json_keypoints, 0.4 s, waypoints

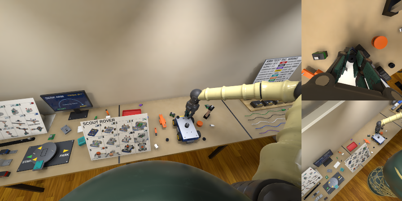R 640 -424 864, 0 0 -100, -89 -46 0, 21. Base. Camera 128 -15 1672, 66 -12 -74, -18 -98 0
{"arm": {"points": [640.5, -424.7, 984.4, 658.5, -415.0, 864.4, 622.1, -433.9, 864.4]}, "base": [0.0, 0.0, 0.000]}

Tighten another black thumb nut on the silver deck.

{"arm": {"points": [641.2, -423.6, 984.8, 655.5, -429.6, 864.8, 626.1, -418.7, 864.8]}}
